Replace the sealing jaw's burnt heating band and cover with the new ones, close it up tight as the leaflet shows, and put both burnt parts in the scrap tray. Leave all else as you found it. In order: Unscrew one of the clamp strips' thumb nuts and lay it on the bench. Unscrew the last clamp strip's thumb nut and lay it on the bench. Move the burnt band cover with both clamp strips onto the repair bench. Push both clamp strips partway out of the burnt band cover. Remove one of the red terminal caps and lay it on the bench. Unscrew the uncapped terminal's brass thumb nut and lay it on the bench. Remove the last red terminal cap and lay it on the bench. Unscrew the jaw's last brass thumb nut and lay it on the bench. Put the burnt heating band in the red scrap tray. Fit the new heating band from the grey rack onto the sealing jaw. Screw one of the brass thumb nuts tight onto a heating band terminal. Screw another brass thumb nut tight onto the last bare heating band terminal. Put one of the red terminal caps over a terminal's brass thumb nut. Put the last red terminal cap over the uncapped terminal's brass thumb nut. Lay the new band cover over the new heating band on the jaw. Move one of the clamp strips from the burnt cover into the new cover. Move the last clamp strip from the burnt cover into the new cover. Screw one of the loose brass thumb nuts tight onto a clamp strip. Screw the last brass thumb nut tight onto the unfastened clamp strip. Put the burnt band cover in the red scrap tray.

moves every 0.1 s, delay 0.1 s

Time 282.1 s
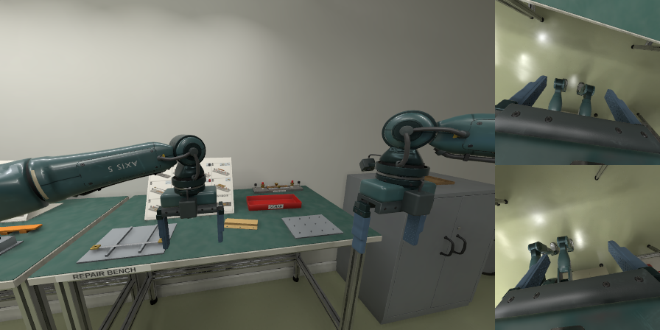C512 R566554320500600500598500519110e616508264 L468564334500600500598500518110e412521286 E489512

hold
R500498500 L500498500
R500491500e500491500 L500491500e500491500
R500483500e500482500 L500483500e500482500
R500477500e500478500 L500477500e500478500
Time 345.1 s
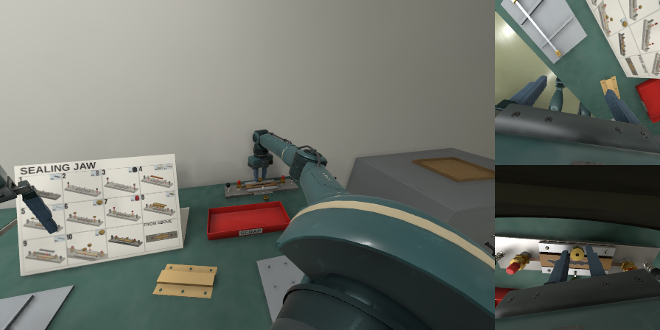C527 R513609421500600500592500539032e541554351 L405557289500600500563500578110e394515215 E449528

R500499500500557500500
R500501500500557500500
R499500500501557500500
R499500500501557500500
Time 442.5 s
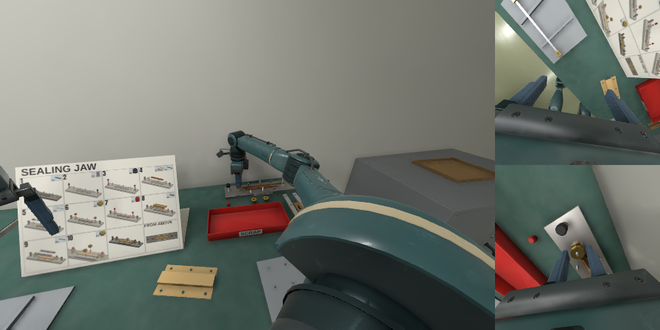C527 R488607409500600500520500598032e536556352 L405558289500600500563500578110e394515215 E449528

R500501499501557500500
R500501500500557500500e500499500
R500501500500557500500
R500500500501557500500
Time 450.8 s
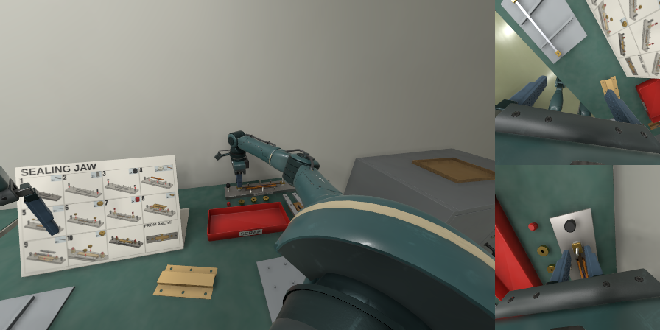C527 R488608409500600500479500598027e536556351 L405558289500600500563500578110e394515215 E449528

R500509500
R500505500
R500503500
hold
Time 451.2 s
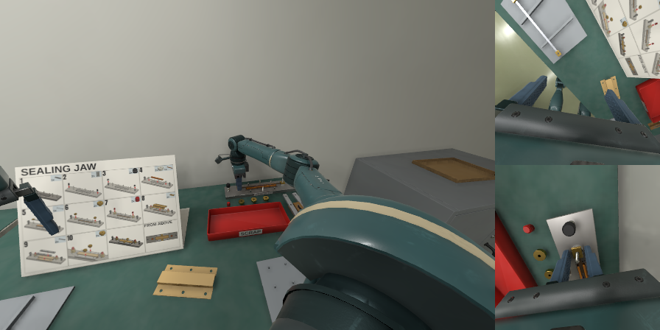C527 R488612409500600500479500598027e536557351 L405558289500600500563500578110e394515215 E449528

hold
R500500500500500500482
hold
hold
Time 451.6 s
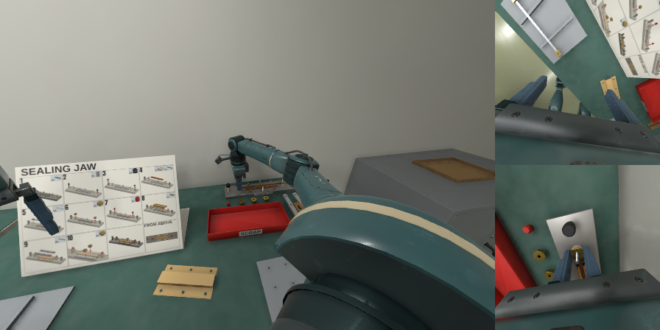C527 R488612409500600500479500598019e536557351 L405558289500600500563500578110e394515215 E449528

hold
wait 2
R500498500
R500496500
R500493500
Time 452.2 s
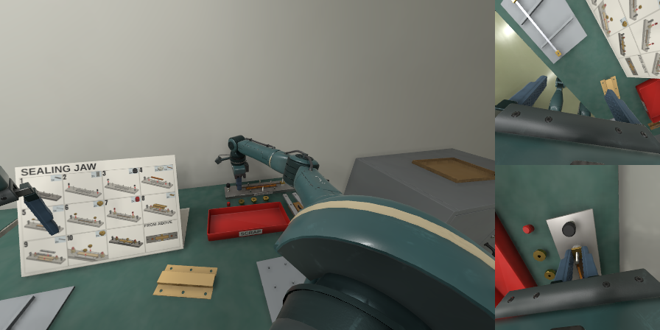C527 R488612409500600500479500598017e536557351 L405558289500600500563500578110e394515215 E449528

R500490500
R500487500
R500486500
R500486500
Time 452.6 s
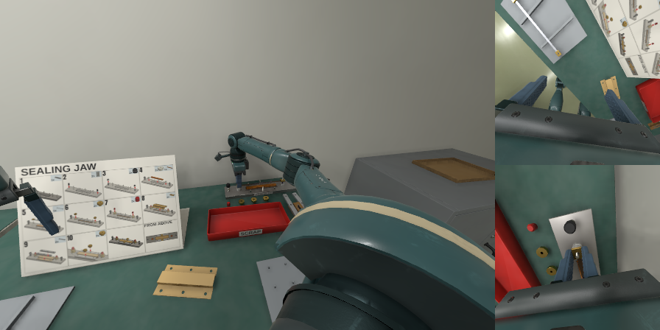C527 R488608409499600500479500598017e536555352 L405558289500600500563500578110e394515215 E449528

R500488500
R500493500
hold
hold
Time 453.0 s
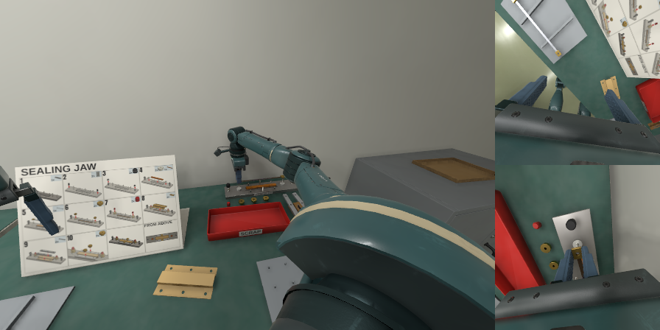C527 R488603409499600500479500598017e536554352 L405558289500600500563500578110e394515215 E449528

R498494495
R496488487
R491487473
R486490459500501500500
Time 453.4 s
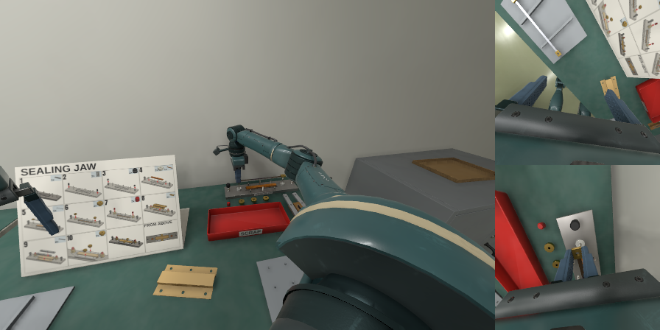C527 R487600406499600500480500598017e538553352 L405558289500600500563500578110e394515215 E449528

R483494450
R482498444499501499500
R481503442499502499500
R481507443e504502499
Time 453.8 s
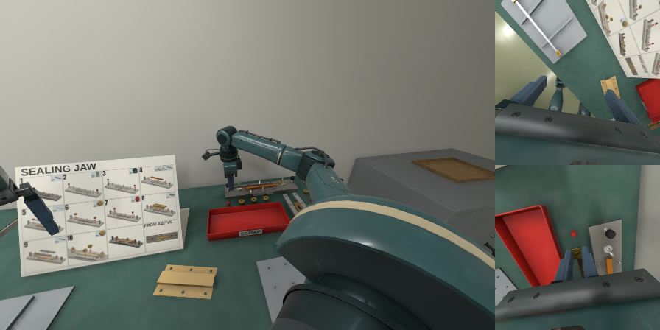C527 R480597385500600501481499598017e546554350 L405558289500600500563500578110e394515215 E449528

R483512448499501500500
R486516455
R490518470
R494516485
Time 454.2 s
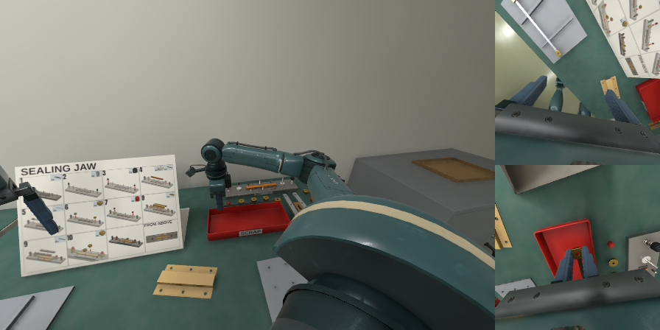C527 R473602363500600501483500599017e547556350 L405558289500600500563500578110e394515215 E449528

R498510494
hold
R500500500500501500500
hold
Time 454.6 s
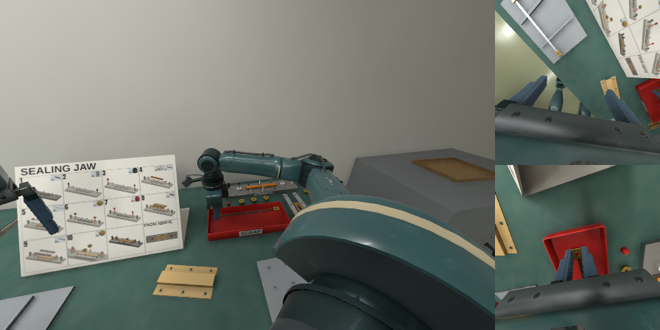C527 R472607358500600500483500599017e546558350 L405558289500600500563500578110e394515215 E449528

hold
R500506499
R501513498
R501517499
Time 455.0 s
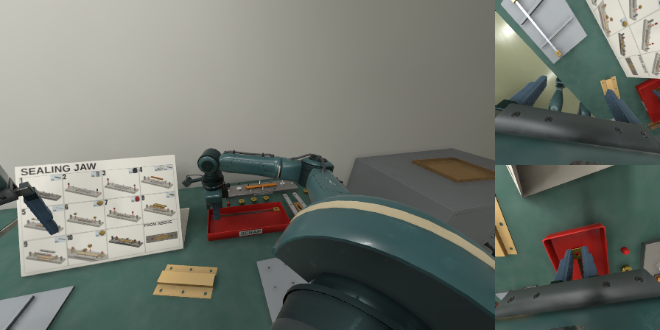C527 R472608358500600500484500599017e546558350 L405558289500600500563500578110e394515215 E449528

R500518500
R500516499
R500511500500499500500
R501507500
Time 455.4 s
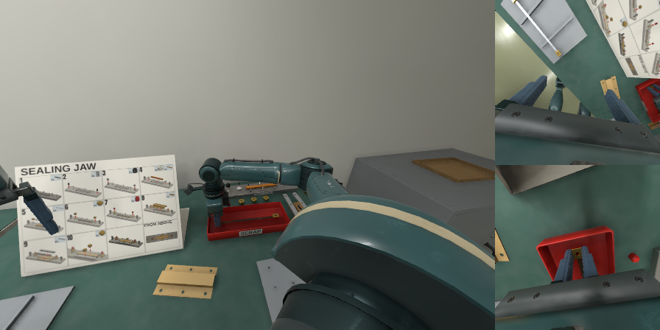C527 R472615358500600500484500599017e546560349 L405558289500600500563500578110e394515215 E449528

R500504500
hold
hold
hold
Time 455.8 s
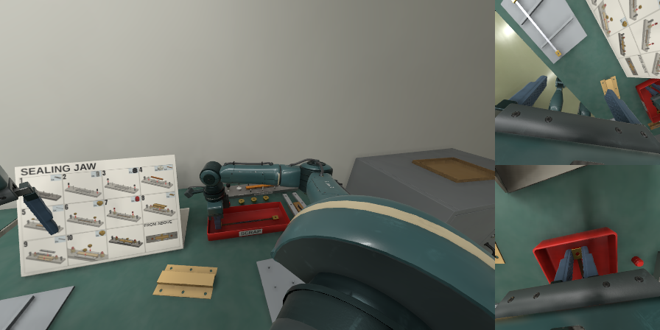C527 R472617358500600500483500599017e546561349 L405558289500600500563500578110e394515215 E449528

R500500500500500500510
hold
hold
hold
hold
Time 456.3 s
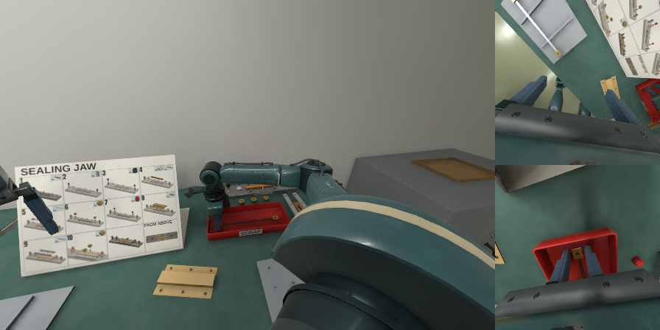C527 R472617358500600500483500599027e546561349 L405558289500600500563500578110e394515215 E449528

hold
R500492500
R500483500
R500476500
R502471498
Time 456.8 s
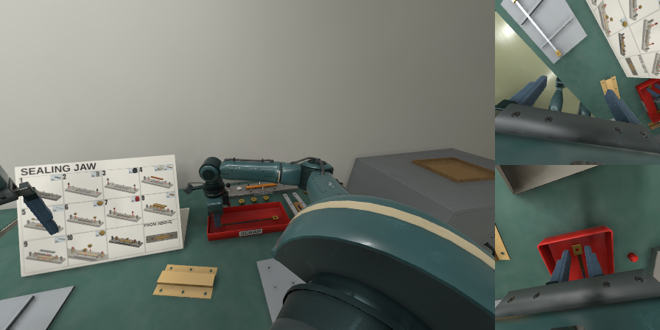C527 R472612358500600500483500599027e546560349 L405558289500600500563500578110e394515215 E449528

R510465488
R519463477
R524473471
R525488469
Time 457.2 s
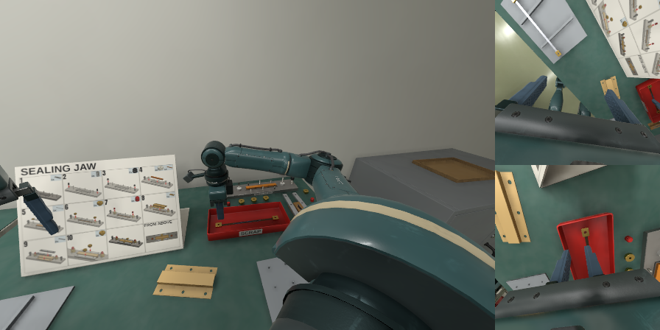C527 R477597351500600500483500599027e550555349 L405558289500600500563500578110e394515215 E449528

R519500476
R511506486
R505506494
hold
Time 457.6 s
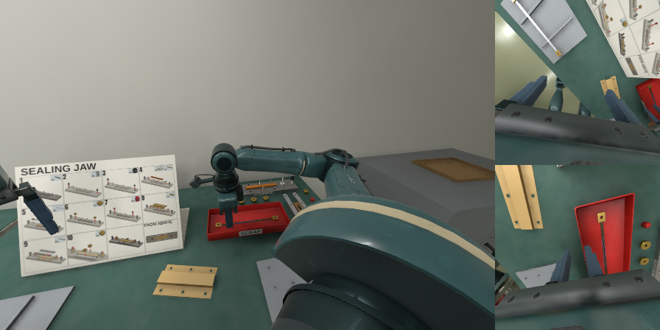C527 R484597342500600500483500599027e559552347 L405558289500600500563500578110e394515215 E449528

hold
hold
B500501502
B501505507
B503510514
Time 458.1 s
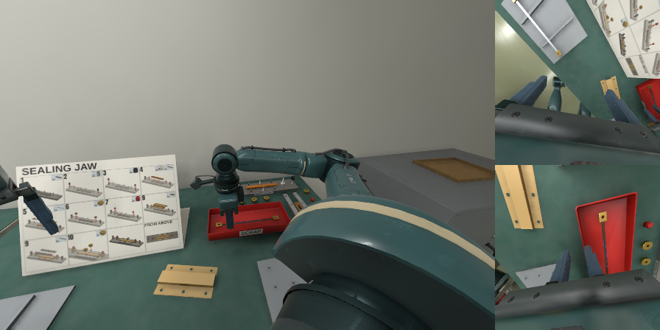C527 R485598342500600500483500599027e559552347 L405558289500600500563500578110e394515215 E449528

B505514521
R499500499 B506519528
B507523534
B507527540
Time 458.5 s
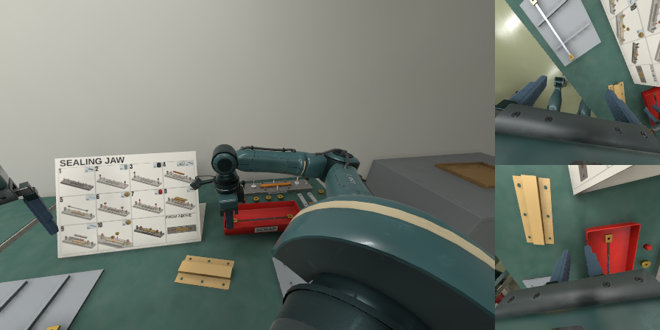C527 R485598342500600500483500599027e562552347 L405558288500600500563500578110e395515217 E449528

B508530545
B509532549
B510534552
B510536554
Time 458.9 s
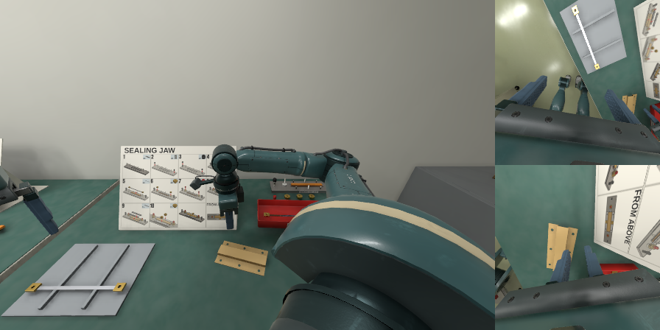C527 R485598342500600500483500599027e563552347 L405558289500600500563500578110e395515218 E449528

B510537554
B510536554
B509535554
B509534552
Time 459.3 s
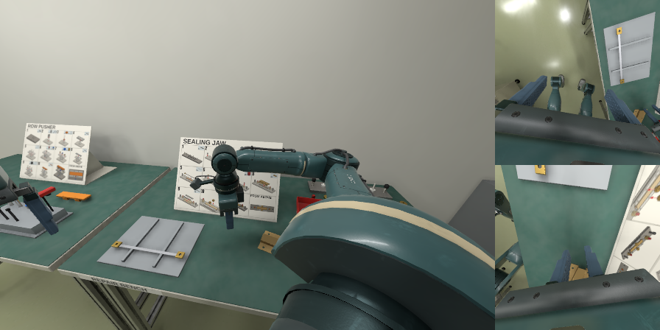C527 R485598342500600500483500599027e563552347 L405558289500600500563500578110e396515218 E449528

B509533548
B509530544
B508526540
B506522534
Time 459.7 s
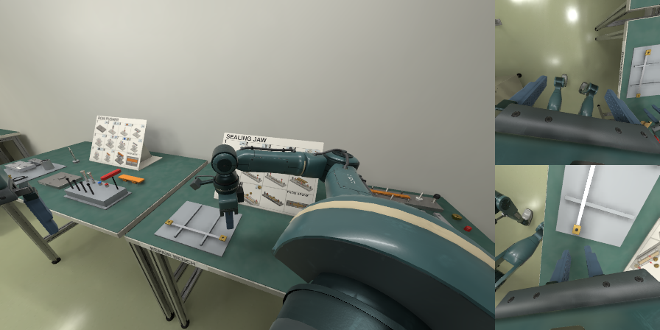C527 R485598342500600500483500599027e562552347 L405558289500600500563500578110e395515218 E449528

B505518528
B504514521
B503509514
B502504506
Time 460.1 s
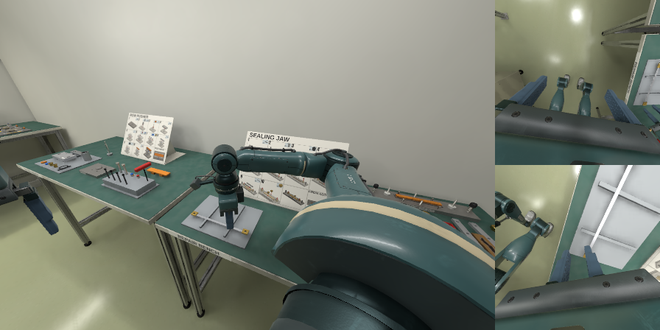C527 R485598342500600500483500599027e560552347 L405558289500600500563500578110e395515216 E449528

hold
hold
hold
hold
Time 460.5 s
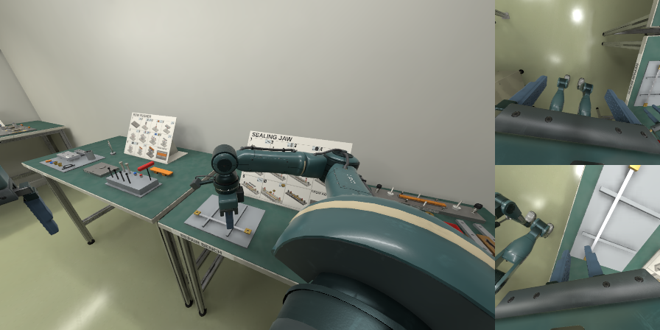C527 R485598342500600500483500599027e559552347 L405558289500600500563500578110e394515215 E449528

hold
R500494502500505500509
R499488505500511500500
R498485514500518500500
R496485524500524500500
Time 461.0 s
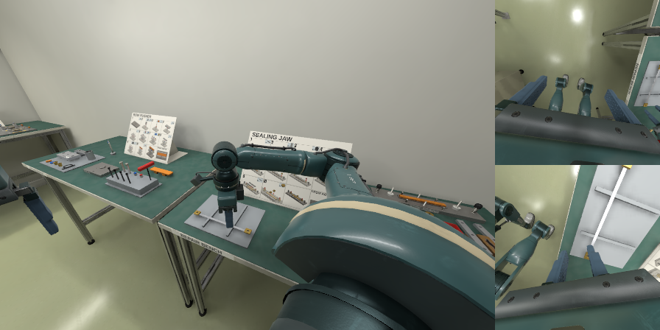C527 R485595343500600500491500600036e559552347 L405558289500600500563500578110e394515215 E449528

R496491530501526500500
R496499530501525500500
R497505521500520500500
R498508512500513500500
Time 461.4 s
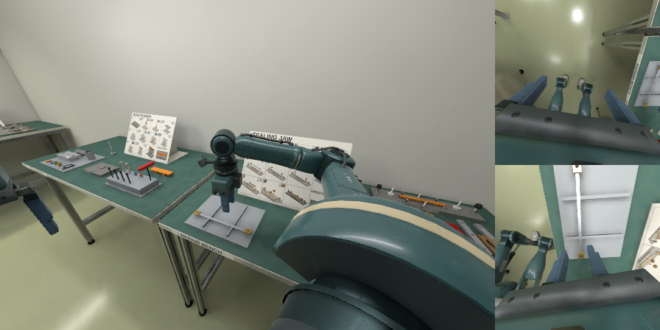C527 R483591355500600500529500596036e556552348 L405558289500600500563500578110e394515215 E449528

R500506505501507500500
R500502501
hold
hold
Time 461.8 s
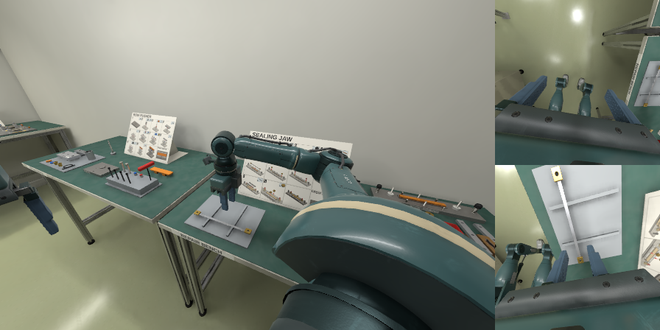C527 R482593358500600500541500591036e556553348 L405558289500600500563500578110e394515215 E449528

R499510499500499500500
R498521499
R496527498
R495530498
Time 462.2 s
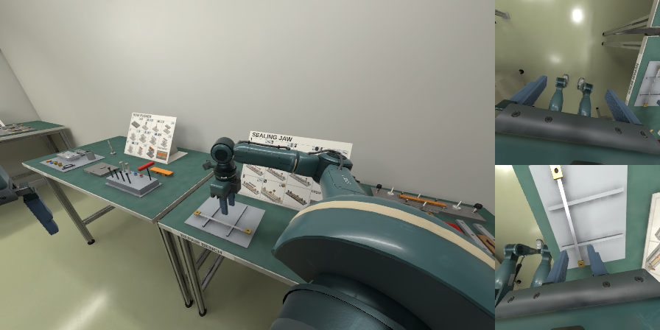C527 R482599358500600500540500592036e556554348 L405558289500600500563500578110e394515215 E449528

R495532498500499500500
R497531498
R499522499
R500512500
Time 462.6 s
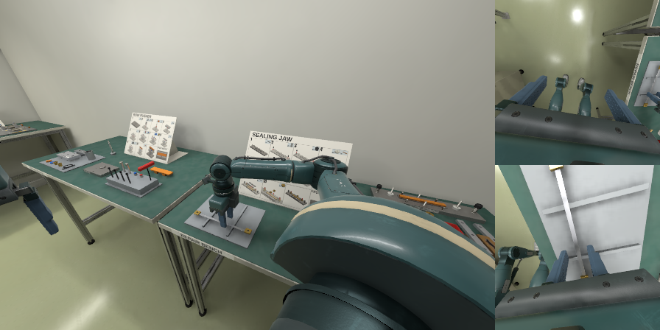C527 R480613357500600500540500592036e554558348 L405558289500600500563500578110e394515215 E449528

R500506500
hold
R500501500
R500500500500500500464
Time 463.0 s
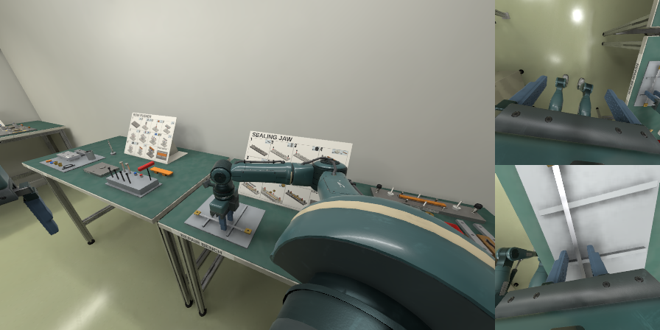C527 R480615357500600500540500592036e554559347 L405558289500600500563500578110e394515215 E449528

R500500500
hold
hold
hold
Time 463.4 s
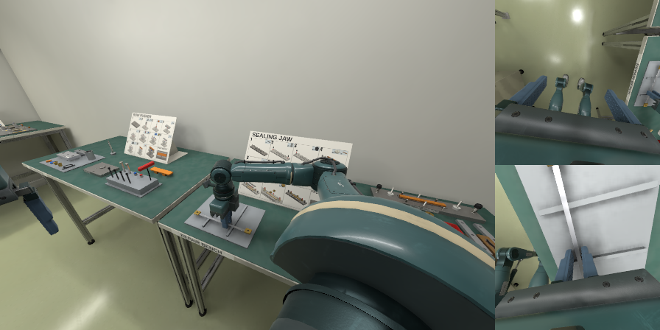C527 R480615357500600500540500592012e554559347 L405558289500600500563500578110e394515215 E449528

hold
hold
hold
R500494500
R500486500500498500500
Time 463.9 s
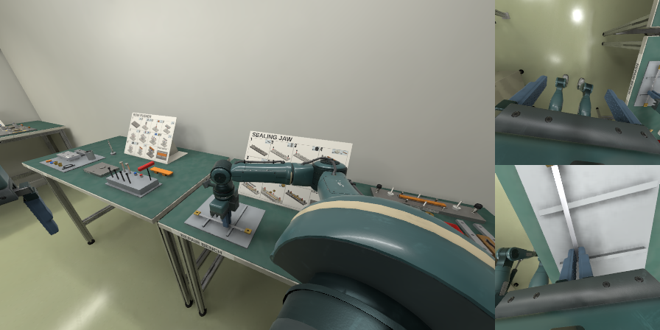C527 R480615357500600500540500592007e554559347 L405558289500600500563500578110e394515215 E449528

R503476499500489500500
R509468496500478500500
R520466493500469500500
R531469489499465500500
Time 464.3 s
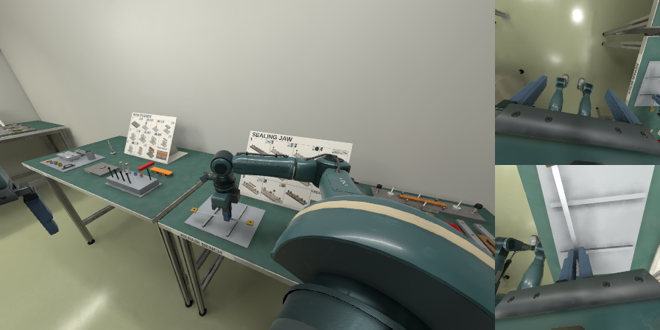C527 R482605356500600500523500597007e556556347 L405558289500600500563500578110e394515215 E449528

R534479488499467500500
R532490488500472500500
R523500491500479499500
R513505495499487499500
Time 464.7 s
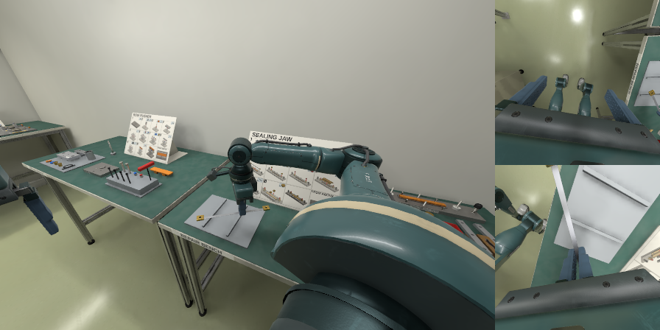C527 R496596351500600501474499596007e570547342 L405558289500600500563500578110e394515215 E449528

R506505498499494500500
hold
hold
hold
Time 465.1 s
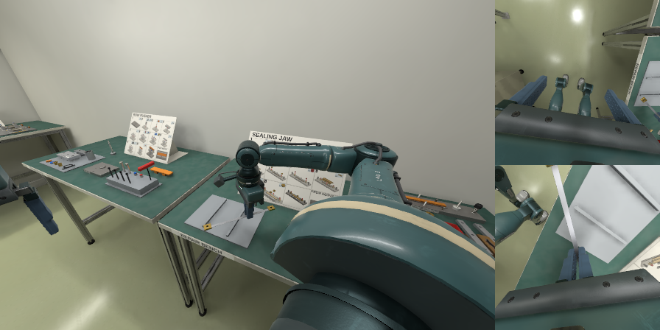C527 R499598350500600500462500592007e574545340 L405558289500600500563500578110e394515215 E449528

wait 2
B499499499
B498496496
B495491492
B492487488
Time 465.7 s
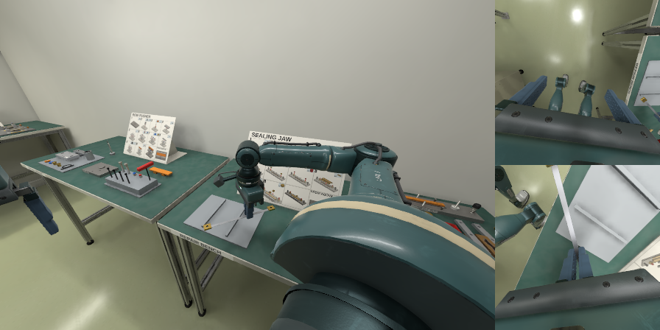C527 R499597350500600500462500593007e574545340 L405558289500600500563500578110e394515215 E449528

B489483485
B487480481
B485476478
B483473475
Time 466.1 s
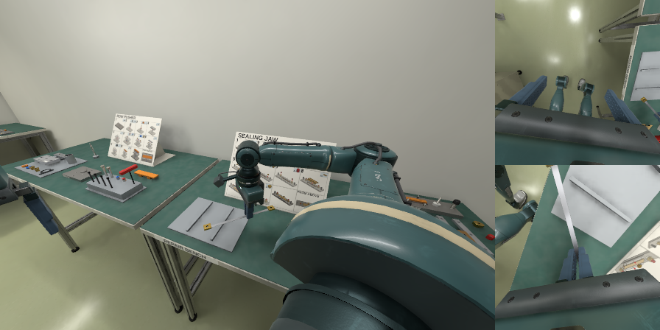C527 R499597350500600500462500593007e574545340 L405558289500600500563500578110e394515215 E449528

B482470472
B480468470
B478467468
B477465467
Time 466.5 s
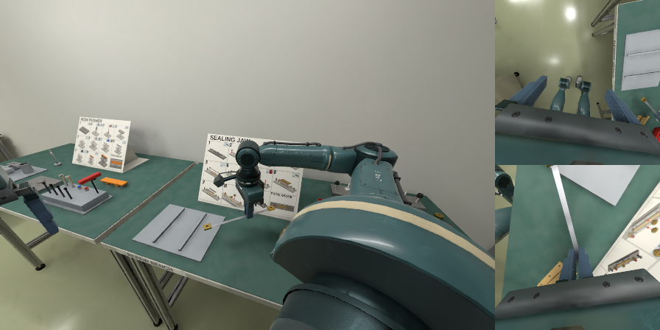C527 R499598350500600500462500593007e574545340 L405558289500600500563500578110e394515215 E449528

B477464466
B477464466
B477465466
B478465467
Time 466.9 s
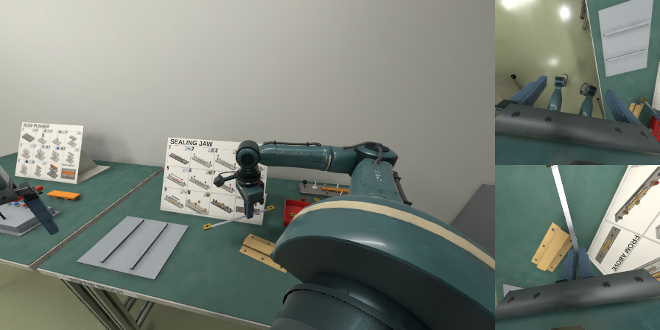C527 R499598350500600500462500593007e574545340 L405558289500600500563500578110e394515215 E449528

B479466468
B479468470
B481470472
B483472474
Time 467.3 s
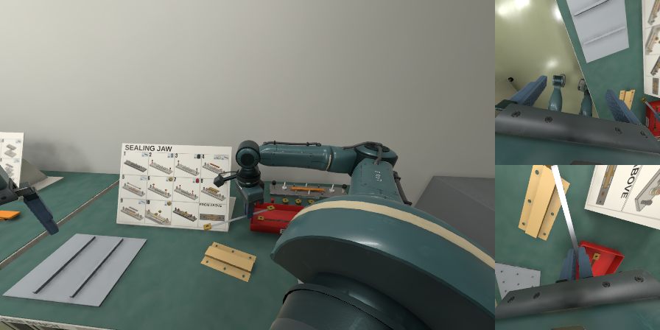C527 R499598350500600500462500593007e574545339 L405558289500600500563500578110e394515215 E449528

B485475477
B486479480
B489483483
B492487487
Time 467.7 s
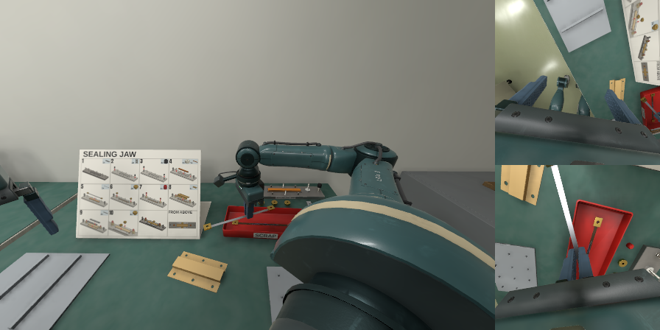C527 R499598350500600500462500593007e574545340 L405558289500600500563500578110e394515215 E449528

B494491491
B497495495
hold
hold
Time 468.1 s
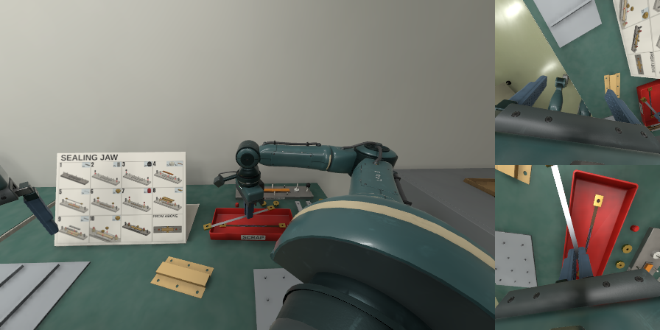C527 R499598350500600500462500593007e573545340 L405558289500600500563500578110e394515215 E449528

R503494505500501500500
R508489512500503500500
R515489524500505500500
R522490535500507500500
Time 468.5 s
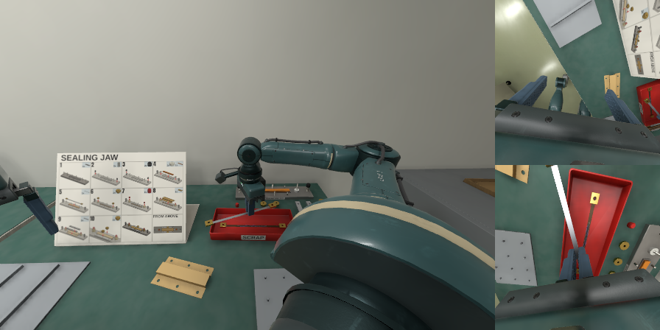C527 R501595353500600500464500593007e575544339 L405558289500600500563500578110e394515215 E449528

R528493544500508500500
R531497549501508500500
R532501551501509500500
R531503550501509500500
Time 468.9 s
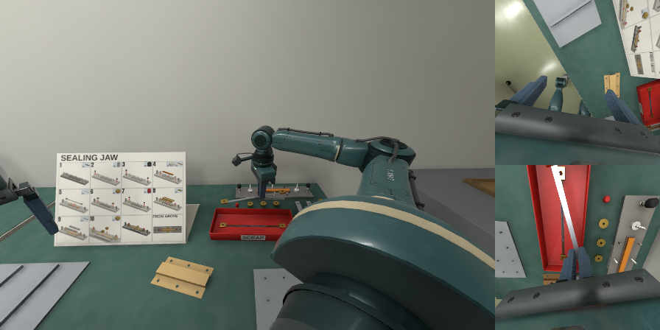C527 R512592371500600500475500597007e579541336 L405558289500600500563500578110e394515215 E449528

R531506550501509500500
R531510550501509500500
R528515545501508499500
R523518537501507499500
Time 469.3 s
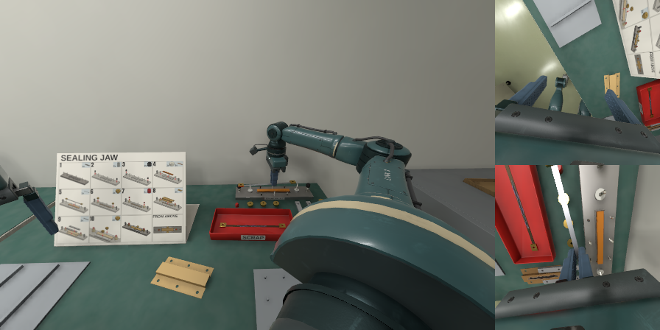C527 R526595394499600500489500599007e577542338 L405558289500600500563500578110e394515215 E449528

R515518525501505500500
R508516513501503500500
R503510505
hold
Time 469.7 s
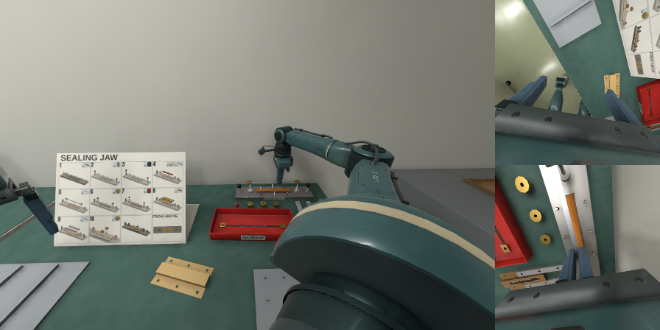C527 R534602405499600500497500600007e573546340 L405558289500600500563500578110e394515215 E449528

hold
hold
R500502501
R501504502499501500500
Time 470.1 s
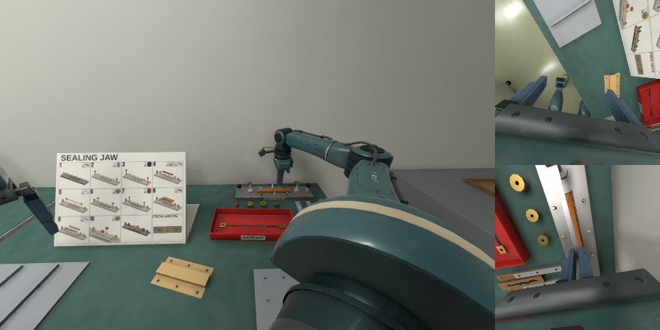C527 R534603406499600501497499600007e573546341 L405558289500600500563500578110e394515215 E449528

R501505501
R500506500
hold
hold
